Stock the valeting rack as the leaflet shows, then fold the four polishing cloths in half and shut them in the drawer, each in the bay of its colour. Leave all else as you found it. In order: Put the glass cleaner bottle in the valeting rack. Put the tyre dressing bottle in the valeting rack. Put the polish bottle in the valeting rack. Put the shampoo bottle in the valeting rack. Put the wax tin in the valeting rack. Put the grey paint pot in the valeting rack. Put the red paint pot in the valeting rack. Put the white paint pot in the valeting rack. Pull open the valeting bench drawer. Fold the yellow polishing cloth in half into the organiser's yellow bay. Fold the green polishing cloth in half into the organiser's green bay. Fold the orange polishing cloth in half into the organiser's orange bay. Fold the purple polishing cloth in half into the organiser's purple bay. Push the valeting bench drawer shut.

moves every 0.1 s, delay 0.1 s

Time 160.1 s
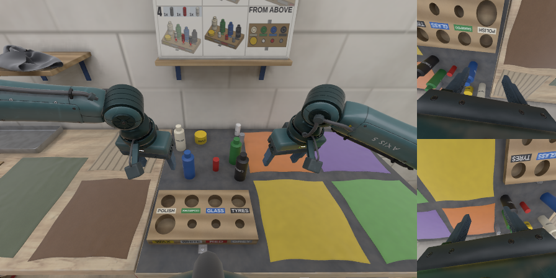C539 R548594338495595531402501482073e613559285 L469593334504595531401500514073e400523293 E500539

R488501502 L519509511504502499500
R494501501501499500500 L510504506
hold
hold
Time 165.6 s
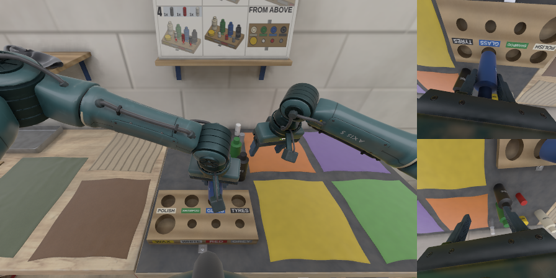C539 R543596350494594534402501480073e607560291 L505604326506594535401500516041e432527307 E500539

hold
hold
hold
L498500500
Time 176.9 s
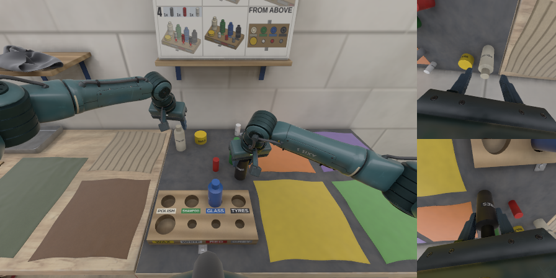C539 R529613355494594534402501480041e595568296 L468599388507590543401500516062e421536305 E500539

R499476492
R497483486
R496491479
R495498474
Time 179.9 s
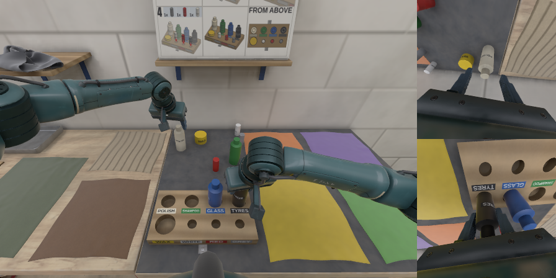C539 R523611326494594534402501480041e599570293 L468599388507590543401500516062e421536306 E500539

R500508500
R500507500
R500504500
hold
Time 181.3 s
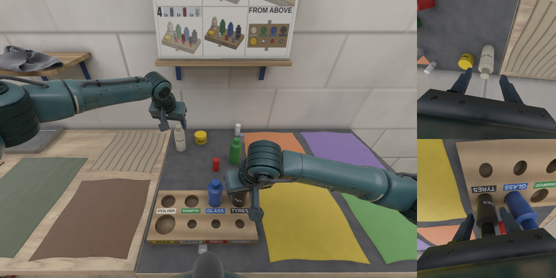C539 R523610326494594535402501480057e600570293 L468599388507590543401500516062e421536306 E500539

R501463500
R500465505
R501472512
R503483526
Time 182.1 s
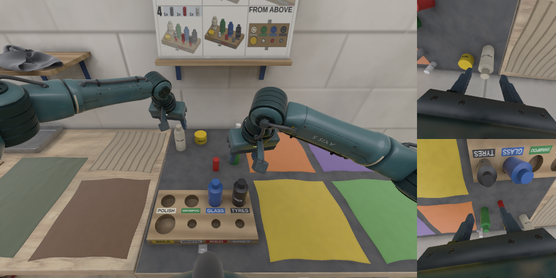C539 R526594345494594534402501480057e596561298 L468599388507590543401500516062e421536306 E500539

R506501542
R504506543
R502510541
R500511532
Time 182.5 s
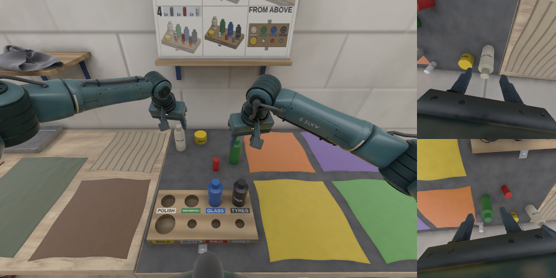C539 R527595361494594534402501480057e592559301 L468599388507590543401500516062e421536306 E500539

R500508522
R500504512
hold
hold
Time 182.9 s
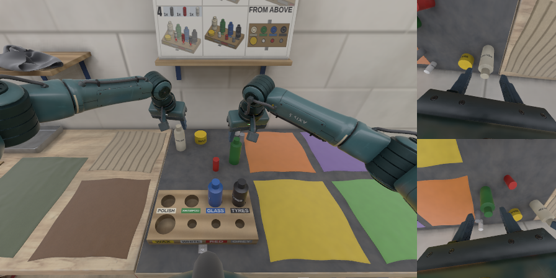C539 R527598369494594534402501480057e587559303 L468599388507590543401500516062e421536306 E500539

hold
L500507503
L500514506
L502521508
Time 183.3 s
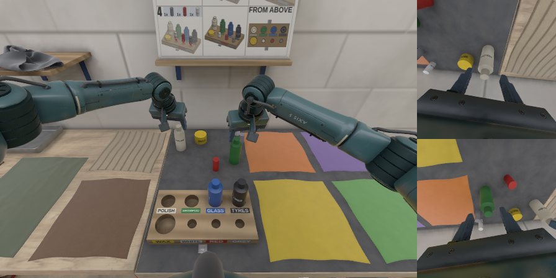C539 R527598369494594534402501480057e587559303 L468601389507590543401500516062e421536306 E500539

L502524510
L502526511
L503525512
L503520509
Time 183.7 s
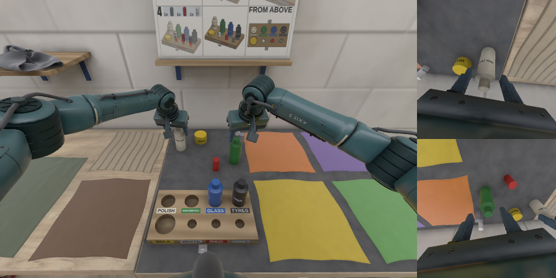C539 R527598369494594534402501480057e587559303 L469611393507590542401500516062e426543307 E500539

L502513505
L500506503
hold
L500500500
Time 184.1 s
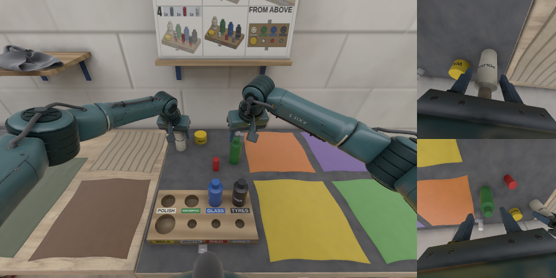C539 R527598369494594534402501480057e587559303 L470616395507590543401500516062e431548308 E500539

hold
L500500500500500500460
L500500500500500500460
L500500500500500500460
L500500500500500500460
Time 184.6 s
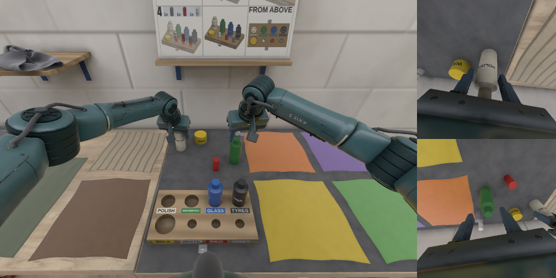C539 R527598369494594534402501480057e587559303 L470616395507590543401500516046e431548308 E500539

L500500500500500500460
hold
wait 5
L500491497
L500482494e490484499
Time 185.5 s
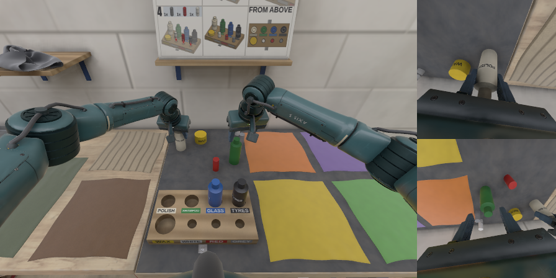C539 R527598369494594534402501480057e587559303 L470616395507590543401500516041e431548308 E500539

L500474490e486478499
L499473485
L499478477
R500500500 L499487470
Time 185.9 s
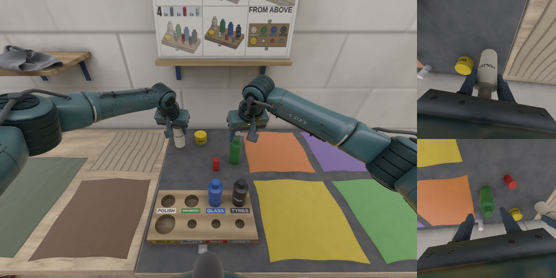C539 R527598369494594534402501480057e587559303 L470607391507590543401500516041e425541307 E500539

L499494465
L499498463e476487490
L499500463e479488490
L500500464
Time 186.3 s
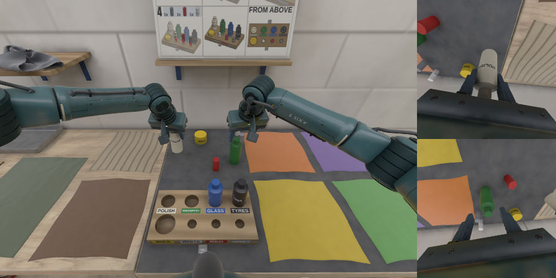C539 R527598369494594534402501480057e587559303 L469603377507590543401500516041e414534303 E500539

L500499463
L500497462
L500497460
L500498459e486491490
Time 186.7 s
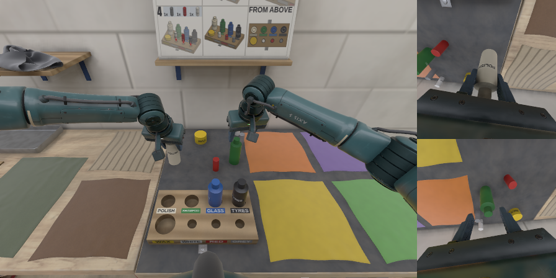C539 R527598369494594534402501480057e587559303 L469603361507590543401500516041e406531298 E500539

L500499460
L500499461
L499500462
L498500463
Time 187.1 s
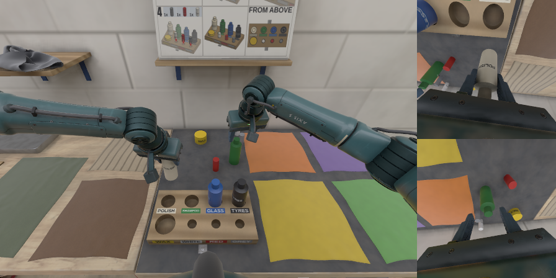C539 R527598369494594534402501480057e587559303 L469602341507590543401500516041e398529293 E500539

L498503465e493500494
L499506469e495500496
L500509479
L500510489
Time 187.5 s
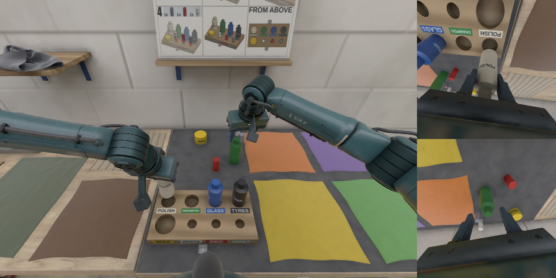C539 R527598369494594534402501480057e587559303 L469603329507590543401500516041e396529291 E500539

L500507496
hold
hold
hold
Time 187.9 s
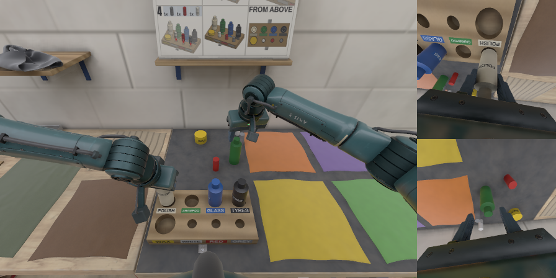C539 R527598369494594534402501480057e587559303 L469606326507590543401500516041e396530292 E500539

L501500500
L502501500
L502503500
L501504500
L500506500
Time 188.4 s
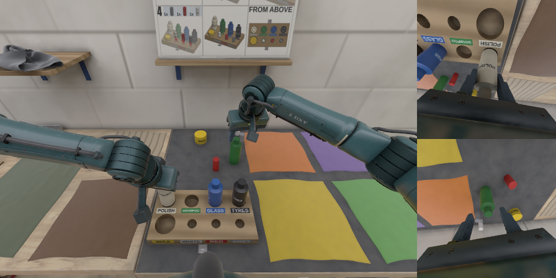C539 R527598369494594534402501480057e587559303 L470607326507590543401500516041e397531292 E500539

L499506500
L499504500
hold
hold
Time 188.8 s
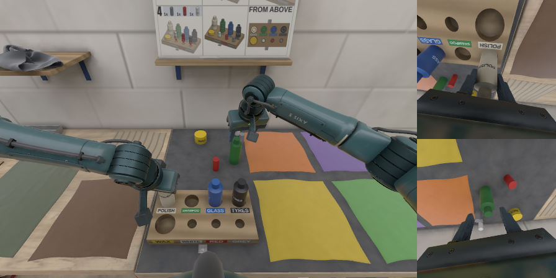C539 R527598369494594534402501480057e587559303 L469609326507590543401500516041e397532293 E500539

hold
L500503500
L500506500
L500508500
L500508499
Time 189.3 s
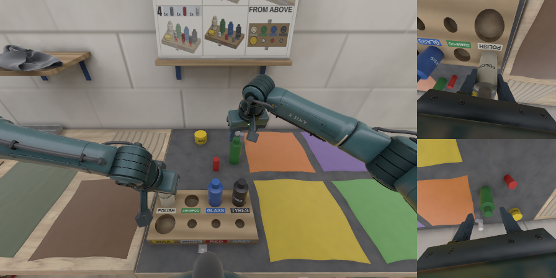C539 R527598369494594534402501480057e587559303 L469611326507590543401500516041e397534293 E500539

L500507499
L500506498
L500504499
hold
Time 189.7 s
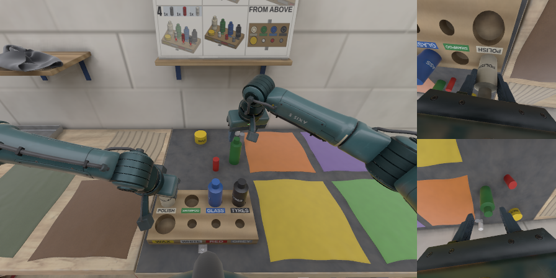C539 R527598369494594534402501480057e587559303 L469614326507590543401500516041e397535293 E500539

hold
hold
L500501499499500500529
hold
L500501499
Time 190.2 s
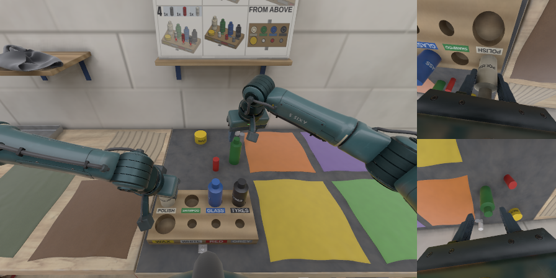C539 R527598369494594534402501480057e587559303 L469614326507590543401500516052e397535293 E500539

hold
hold
hold
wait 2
L501489500
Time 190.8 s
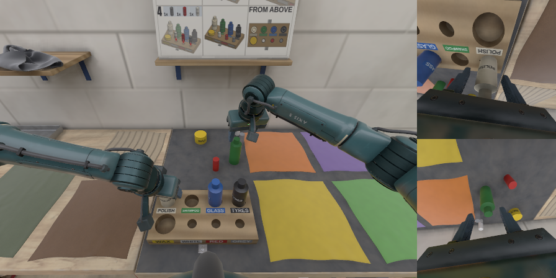C539 R527598369494594534402501480057e587559303 L469614325507590542401500516070e397535293 E500539

L502477499e498484497
L501465499e497477494
L498460499e493475490
L494464502501500500500
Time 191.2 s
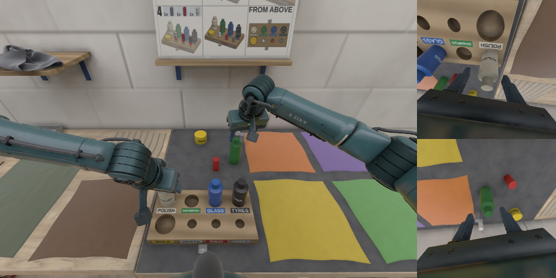C539 R527598369494594534402501480057e587559303 L470606325507590542401500516070e396530292 E500539

L488472507502501500500
L479483517504502499500
L472492525505503499500
L467496527506503499500
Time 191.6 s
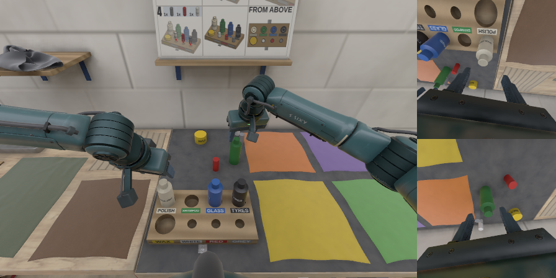C539 R527598369494594534402501480057e587559303 L464593329508589545402500517070e390525285 E500539

L466496528506503499500
L467496528506503499500e482506478
L469497527506503499500e486505481
L475498521505502499500e489505485
